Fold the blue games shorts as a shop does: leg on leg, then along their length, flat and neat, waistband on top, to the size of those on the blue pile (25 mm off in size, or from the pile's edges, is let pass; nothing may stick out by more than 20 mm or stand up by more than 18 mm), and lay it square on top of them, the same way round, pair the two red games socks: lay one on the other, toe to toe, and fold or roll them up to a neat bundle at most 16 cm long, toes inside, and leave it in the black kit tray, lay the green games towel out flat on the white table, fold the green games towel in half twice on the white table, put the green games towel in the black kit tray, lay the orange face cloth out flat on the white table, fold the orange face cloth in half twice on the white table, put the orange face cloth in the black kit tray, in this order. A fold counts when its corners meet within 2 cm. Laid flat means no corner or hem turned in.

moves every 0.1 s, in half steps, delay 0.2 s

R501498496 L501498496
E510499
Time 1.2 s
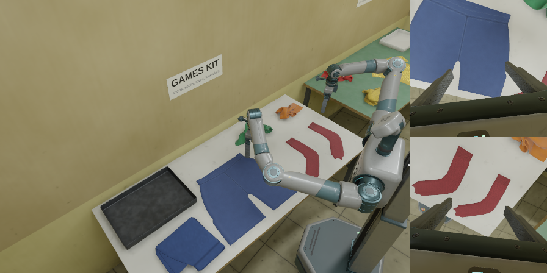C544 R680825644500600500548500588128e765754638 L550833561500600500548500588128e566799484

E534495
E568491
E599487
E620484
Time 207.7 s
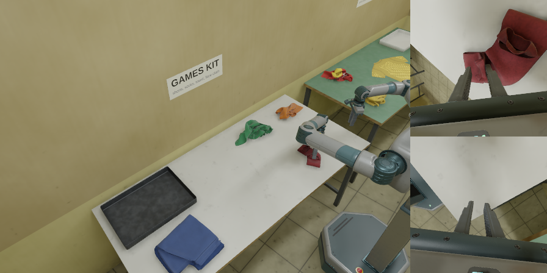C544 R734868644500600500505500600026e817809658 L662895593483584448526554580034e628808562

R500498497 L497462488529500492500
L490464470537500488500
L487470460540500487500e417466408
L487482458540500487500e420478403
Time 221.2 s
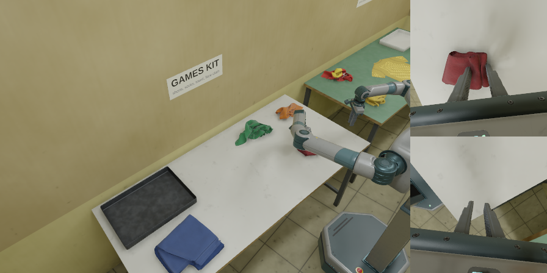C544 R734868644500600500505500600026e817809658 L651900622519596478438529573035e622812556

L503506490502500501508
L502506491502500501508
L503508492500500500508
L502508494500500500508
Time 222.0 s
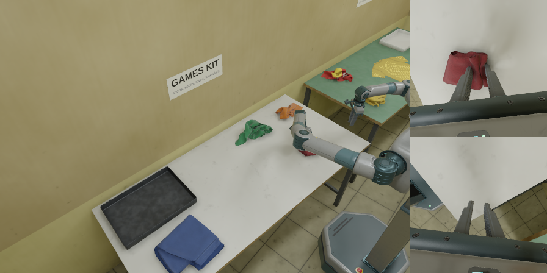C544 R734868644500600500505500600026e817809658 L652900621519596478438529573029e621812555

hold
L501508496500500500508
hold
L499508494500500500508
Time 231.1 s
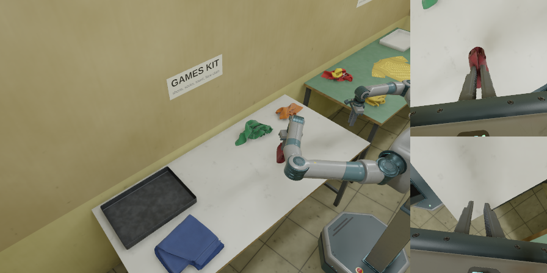C544 R734868644500600500505500600026e817809658 L602853577487598516599511513010e592786483

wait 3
B500502500
B501507500
B502512500
B502518500
B503523500
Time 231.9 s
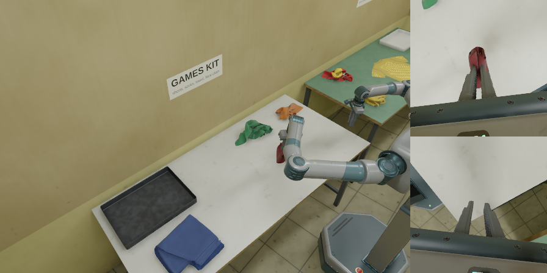C544 R733868643499600500505500600026e816809658 L602852577487598516599511513010e591786482

B503528500
B504532501
B504537501
B505542501
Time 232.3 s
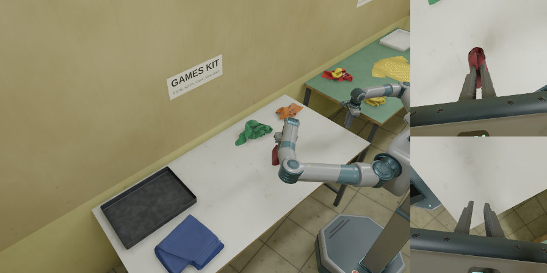C544 R724868639500600500505500600026e808809653 L593852572487598516599511513010e583786478

B506546500
B507550500
B506554501
B507557501
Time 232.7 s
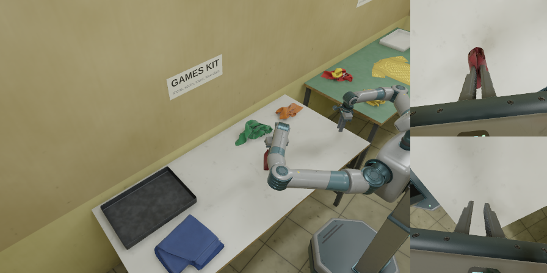C544 R708868629500600500505500600026e791809644 L577852563487598516599511513010e567786468

B507560501
B508563501
B508565501
B508568501
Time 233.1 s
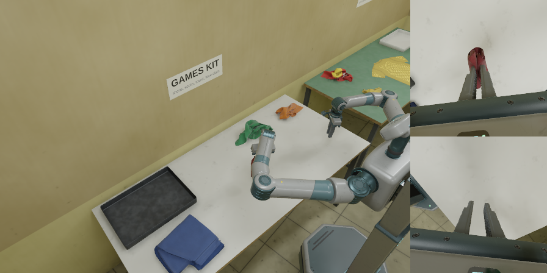C544 R683868615500600500504500600026e763809628 L552852548487598516598511514010e539786451

B508570501
B509571501
B509572501
B509572501
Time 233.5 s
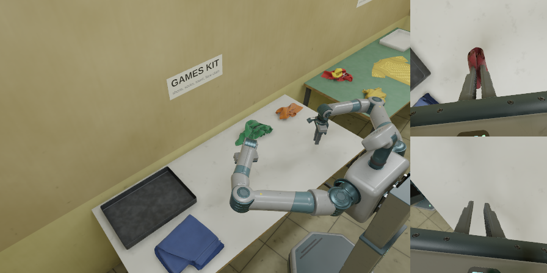C544 R656868600500600500504500600026e736809613 L525853532487598516598511514010e512786436

B509573501
B509573501
B509572501
B509571501
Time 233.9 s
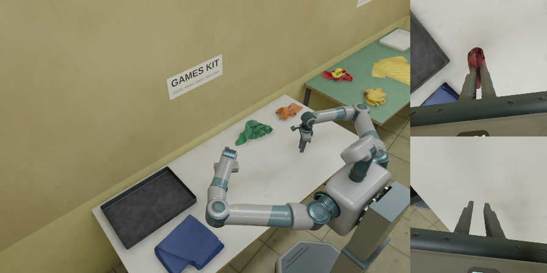C544 R631868585500600500504500600026e714809601 L500853517487598516598510514010e491786423

B508570501
B508568501
B508566501
B508564501
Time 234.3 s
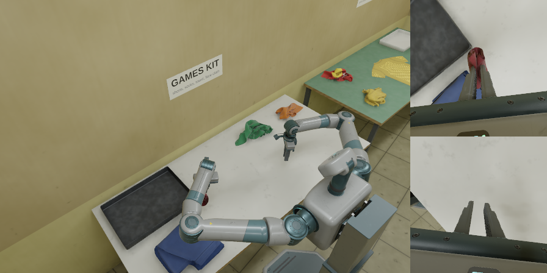C544 R603868569500600500504500600026e686809585 L473853501487598516598510515010e464786406

B508562500
B507559500
B506555501
B506551501
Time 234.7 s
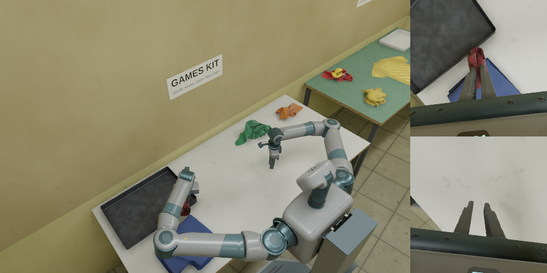C544 R578868554500600500503500600026e661809570 L448853486487598516598510515010e439786391

B506547501
B506543501
B505539500
B504534500
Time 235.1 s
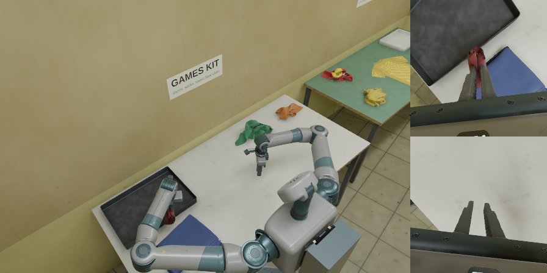C544 R555868541500600500503500600026e637809556 L425853472487598516598510515010e415786377

B503529500
B503524501
B502520500
B502515500
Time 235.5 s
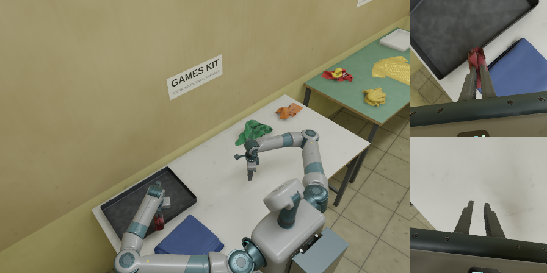C544 R543868534500600500503500600026e625809550 L413853465487598516598510515010e404786370

B501509500
hold
hold
hold
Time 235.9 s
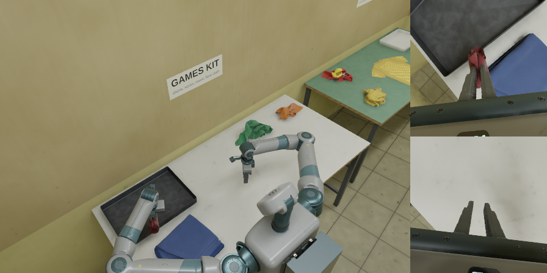C544 R538868531500600500503500600026e621809547 L408853462487598516598510515010e400786367

hold
hold
hold
hold
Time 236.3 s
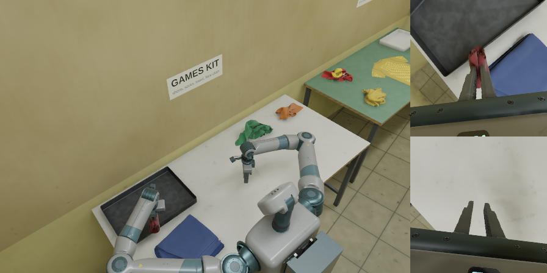C544 R539868531500600500503500600026e622809547 L409852462487598516598511515010e400786367

hold
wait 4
L492498504500504503500
L478498508502508504500
L456498521502516507500
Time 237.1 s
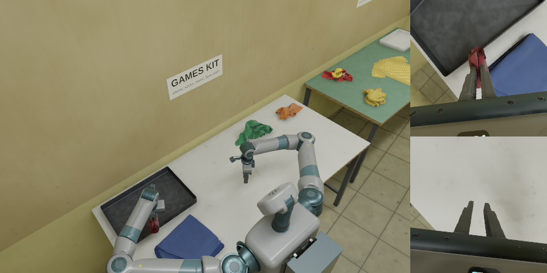C544 R538868531500600500503500600026e622809547 L408853462487598516598510515010e400786367

L433498531501524511500
L413498543503532515500
L399498551504538518500
L394498557505540519500e500506533
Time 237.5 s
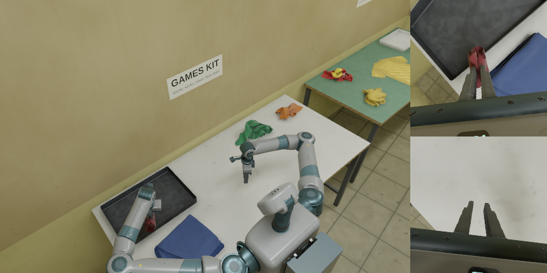C544 R538868531500600500503500600026e622809547 L402853465486597518599513508010e400786369

L393500559506542522500e500508536
L395502560506542522500e501510541
L396502561506542522500e501512547
L399502564506542522500e503512548
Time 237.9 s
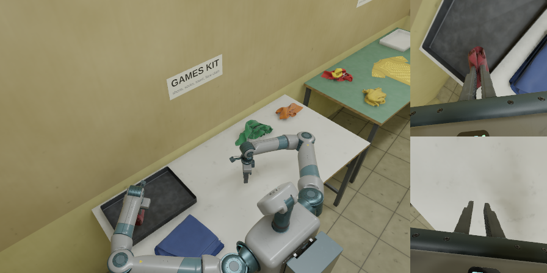C544 R538868531500600500503500600026e622809547 L385853474481595523596523486010e400788373

L401506565503540522500
L401514568502538524500
L400522572500538526500
L401530575500538526504
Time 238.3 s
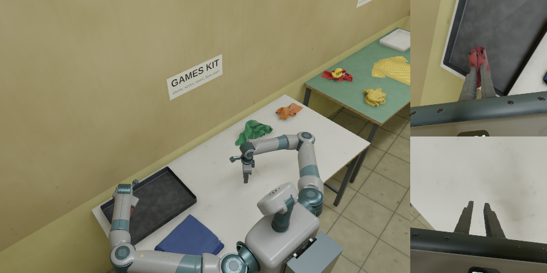C544 R538868531500600500503500600026e622809547 L367854485477593530587533464009e401789381

L404536574500536526500
L414542567500536526500
L426546562500536526500
L442550548501530521500
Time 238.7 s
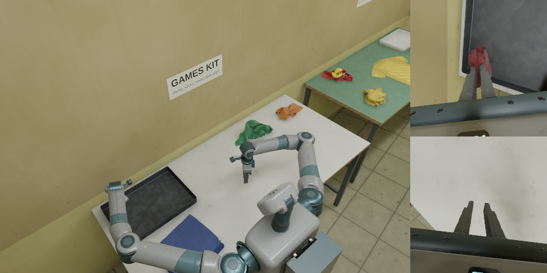C544 R538868531500600500503500600026e622809547 L348860499473589536570544444009e404797399

L455552538502522517500
L469554524503514512500
L482554514503508510500e518536539
L501548493
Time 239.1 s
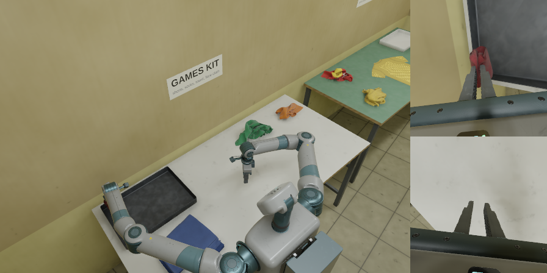C544 R538868531500600500503500600026e622809547 L338869508470586541555551433009e408805410

L518542474
L533538457
L539538450
L539544450
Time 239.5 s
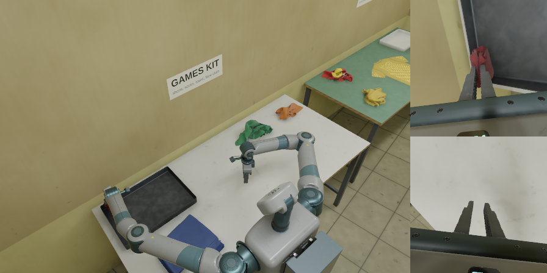C544 R538868531500600500503500600026e622809547 L338877508468585542551553433009e407807408

L540548452
L535552459
L531550463
L523544470e497514478
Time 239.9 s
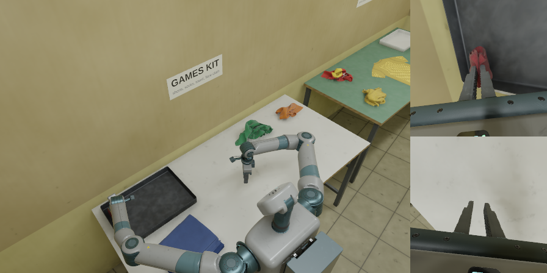C544 R538868531500600500503500600026e622809547 L344884500467584542551553433009e403809396

L518540476
L512528484
L510520490
hold
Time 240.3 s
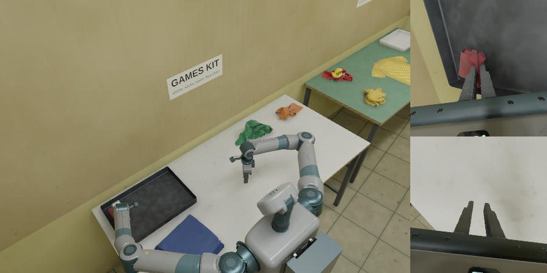C544 R538868531500600500503500600026e622809547 L348893494468585542551553433009e402812389

hold
hold
hold
hold
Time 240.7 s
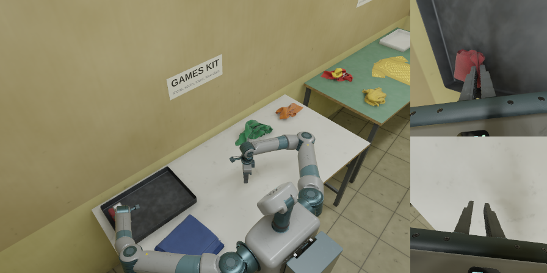C544 R538868531500600500503500600026e622809547 L349895493468585542551553433009e402812389

hold
hold
L503498500
hold
hold
L503498500500500500527
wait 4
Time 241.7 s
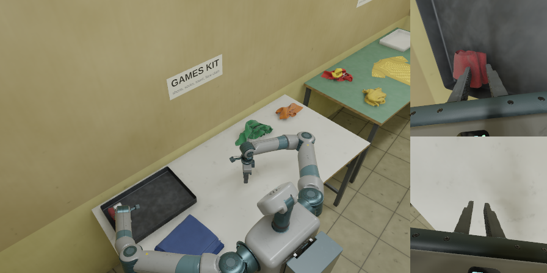C544 R538868531500600500503500600026e622809547 L349895493468585542551553433036e402812389

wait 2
L502496497
L504494495
L506492492
L511484486
L520470475
L526456467
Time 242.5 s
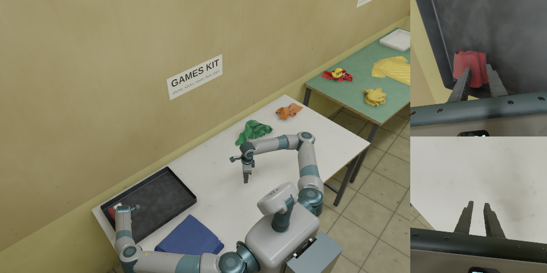C544 R538868531500600500503500600026e622809547 L350895492468585542551553433036e402812388

L528444464
L529438467
L528434471
L523440477
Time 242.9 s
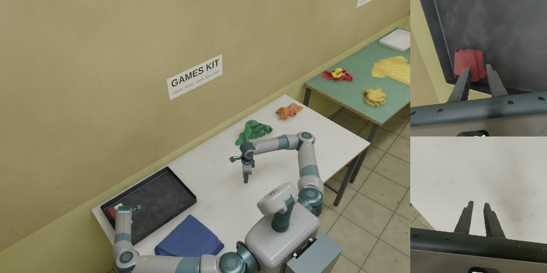C544 R538868531500600500503500600026e622809547 L354886487468584543551554433036e400807379

L516454482
L511470489
L508484493
hold
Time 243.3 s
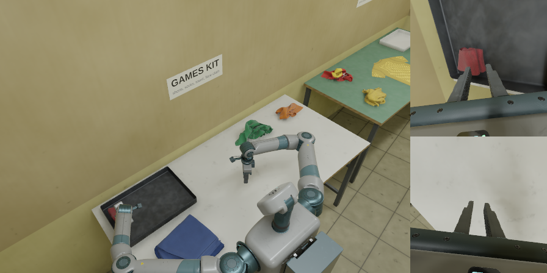C544 R538868531500600500503500600026e622809547 L356879484468585543551553433036e400804375

hold
hold
R502496501502502501514 L505492497500498500504e500490503
R500494503503504502500 L512482494500494497500
R501490506503506505500 L524466488501490493500
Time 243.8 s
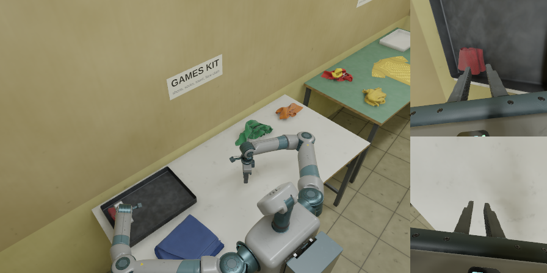C544 R538868531500600500503500600026e622809547 L357878484468585542551553433036e400803374

R498486509505510507500 L536452483503484490500
R497484513505514509500 L548438477504478485500
R496480515507516511500 L557434473505474484500
R496480518509518512500 L562434472504472482500
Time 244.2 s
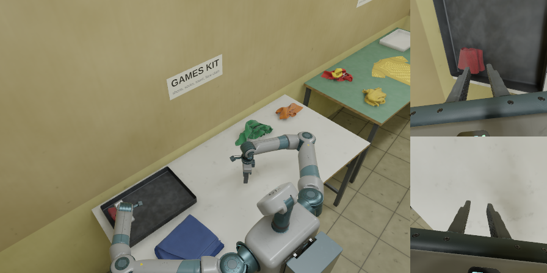C544 R538867532498600502506498600040e623809547 L360873482468585541557552436040e400800372

R496478518510518513500 L567440473504470482500
R496478518510518513500 L568450475506468482500
R496478518509518512500 L571460474506466482500
R496478518509518512500 L574466474508464481500
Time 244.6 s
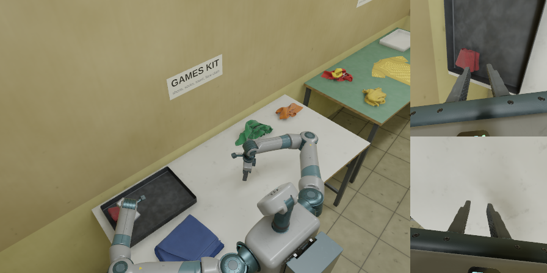C544 R537863535491599508518494598040e626807546 L371862477470587538572547449040e400795366

R496478518509518512500 L577472474508462481500e501484486
R498478519509518512500 L578474475509462482500
R498478519509518512500 L580476476509460482500
R498478519510518513500 L583478476509460482500
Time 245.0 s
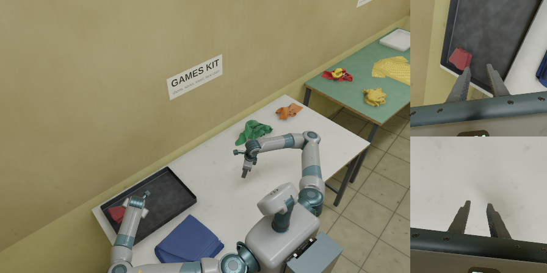C544 R536860538486598514527491596040e628807546 L382857474471588537584541466040e400794363

R496476518510518513500 L585480475510460480500
R496476518510518513500 L588482475510460480500
R496476518509518512500 L590484476509460482500
R497478520509518512500 L594486477509460482500
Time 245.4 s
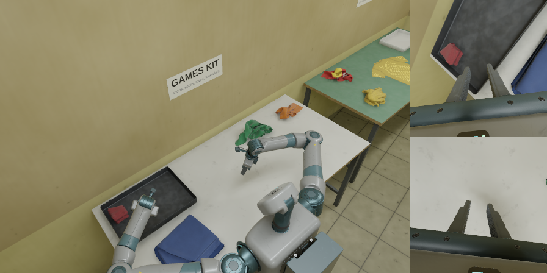C544 R536856542481596521538488592040e631806545 L395853470472589536594534490040e400792361

R498478519509518512500 L593488479509460482500e499490517
R498480516509516512500 L590492479509462482500
R497482513507514511500 L580494482508468483500
R499486512507512508500 L564496487506476489500
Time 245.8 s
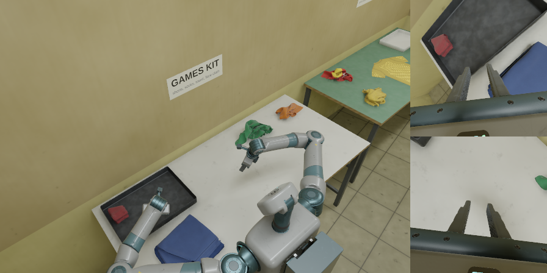C544 R535853545477593528549486586040e632805545 L410851466473590534596524514040e400791362

R499490507 L543498490503484492500
L525500494
R500496500502502501500
hold
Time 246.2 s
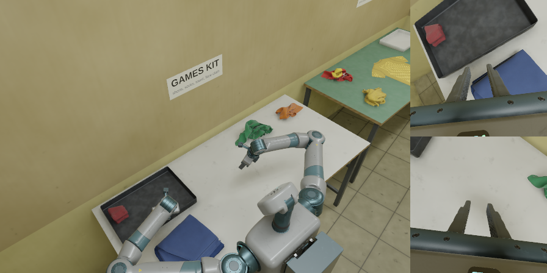C544 R535850547475591533556486582040e633805545 L422850463474590534594516531040e400790366

hold
hold
hold
hold
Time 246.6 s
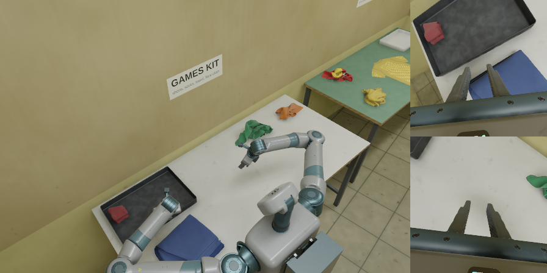C544 R534850548474591534556485581040e633805545 L423850463474591534594515532040e400790366

R503498500
hold
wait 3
B500497500
B500490500
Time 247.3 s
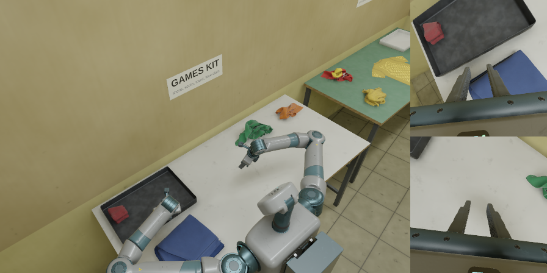C544 R535850548474591534556486581040e633805545 L423850463474591534594515532040e400790366

L503496500500498500500 B500483500
B501477500
B501470499
L503498500500500500500 B501464499
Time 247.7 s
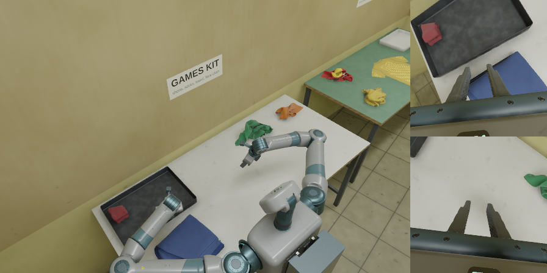C544 R540850552475591534556485581040e638805549 L428850467474591534594515532040e405790370

L503498500 B501458500
B501453500
B501448499
B501443499
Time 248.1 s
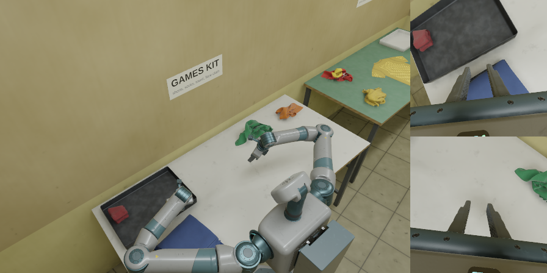C544 R552850561475591534556485581040e648805557 L440850477475591534594514532040e415790378

B501439500
B501436500
B501434499
B501431499
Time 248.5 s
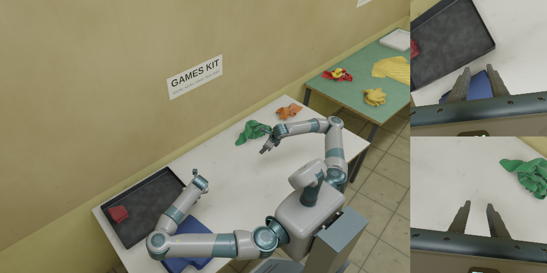C544 R572850578475591534556485581040e668805572 L460850493475591534594514532040e434790394

B501429499
B501429499
B501429499
B501429499
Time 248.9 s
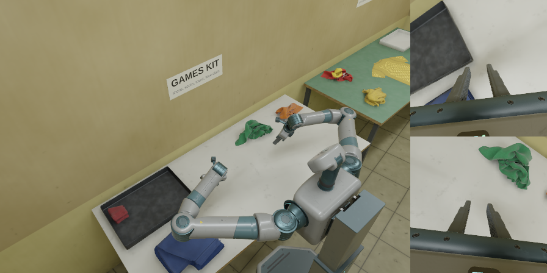C544 R600850599475591534557486581040e698805596 L488850515475591534594514532040e464790418

B502430499
B502432499
B501434499
B501437499
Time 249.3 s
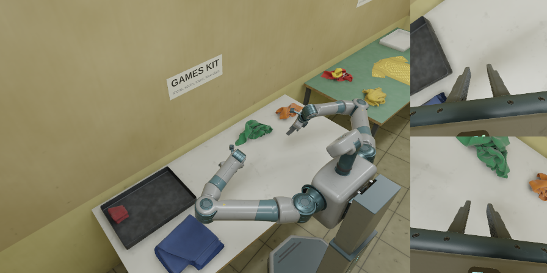C544 R622850616475591534557486581040e717805610 L509850533475591534594515531040e482790433

B501441500
B501446500
R498498496 B501450499
B501455499
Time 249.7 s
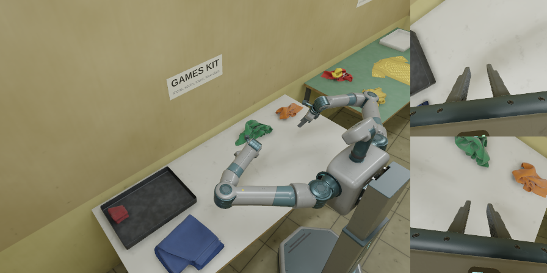C544 R643850633475591534557486581040e739805627 L531850550475591534594515531040e504790451

B501461500
B501467500
B500473499
B500480499
